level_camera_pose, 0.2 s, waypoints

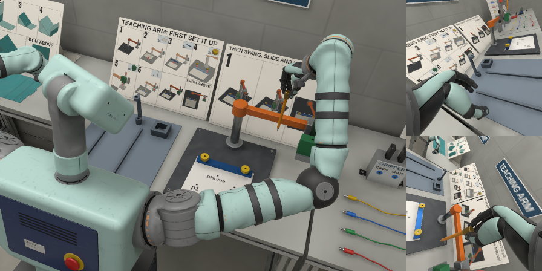R 265 581 769, 7 100 5, -41 -2 91, 4, tips 13 31 104, 19 52 106, 3 43 104. L -370 806 943, 23 91 -36, -85 0 -53, 44, tips 13 -11 104, 18 -68 106, 3 -68 105. Base. Camera 1753, 4 70 71, 100 -6 0
R566645442507600505459498591004t500500500i500500500m500500500 L408702486523591464415500447044t500500500i500500500m500500500 B500500500

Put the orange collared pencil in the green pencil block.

R580645439507600505459499591000t503511497i499489496 L408702486523591464415500447045m500499500
